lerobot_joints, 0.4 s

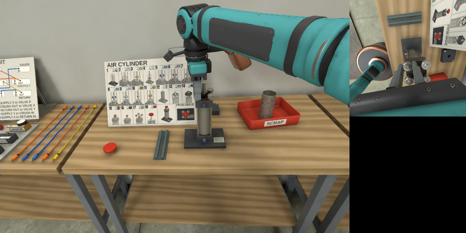R joints -18 -6 94 0 92 115, 564 166 221, 0 0 -100, 99 -12 0, 23. Base. Camera -18 317 539, 83 -10 -56, -17 -98 -9
{"j1.pos": -18.3, "j2.pos": -6.1, "j3.pos": 94.4, "j4.pos": 0.0, "j5.pos": 91.7, "j6.pos": 115.5, "grip.pos": 21, "forward.pos": 0.0, "left.pos": 0.0, "turn_left.pos": 0.0}

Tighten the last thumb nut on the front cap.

{"j1.pos": -18.4, "j2.pos": -6.1, "j3.pos": 94.5, "j4.pos": 0.0, "j5.pos": 91.3, "j6.pos": 115.6, "grip.pos": 35, "forward.pos": 0.1, "left.pos": 0.0, "turn_left.pos": 0.0}
